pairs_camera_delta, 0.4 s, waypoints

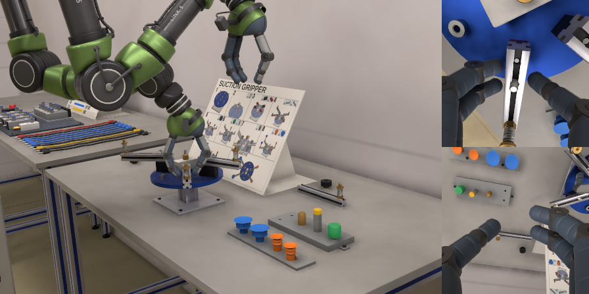R 59 -151 1160, 5 97 25, -76 -12 64, 30, tips 0 -24 146, 12 23 147, -12 23 147. L -83 56 1328, 1 98 21, 100 -2 7, 25, tips 0 22 145, 12 -20 147, -12 -21 146. Base. Camera 490, -5 -97 -25

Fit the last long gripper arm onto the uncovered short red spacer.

R: position x=+0 y=+0 z=+1 rotation rx=-0.1 ry=+0.0 rz=+0.0 grip=+1 thumb thumb_x=+0 thumb_y=+0 thumb_z=+0 index index_x=+0 index_y=+0 index_z=+0 middle middle_x=+0 middle_y=+0 middle_z=+0 | L: position x=+0 y=-8 z=-2 rotation rx=-0.1 ry=-0.6 rz=-0.3 grip=+7 thumb thumb_x=+0 thumb_y=+3 thumb_z=+0 index index_x=+0 index_y=-4 index_z=+0 middle middle_x=+0 middle_y=-3 middle_z=+0 | base forward=+0 left=+1 turn_left=+0.0
